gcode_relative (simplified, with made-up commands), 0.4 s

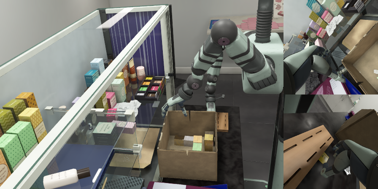R 282 -260 25, 0 0 -100, -6 100 0, 31, tips 13 9 92, 13 69 92, 5 36 62, -8 34 56. L 436 224 368, 1 1 -100, -100 -1 -1, 81, tips 13 10 103, 18 -89 104, 3 -89 105, -11 -90 102. Base. Camera 221 1354 1093, 27 -84 -46, -96 -25 -11

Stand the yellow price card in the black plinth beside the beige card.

T1 G91 G1 X0.4 Y0.4 Z-3.2 A0.0 B0.0 C0.3 S29.5
T1 M100 (thumb) 0.2 1.2 0.0
T1 M100 (ring) -0.3 0.0 -0.1
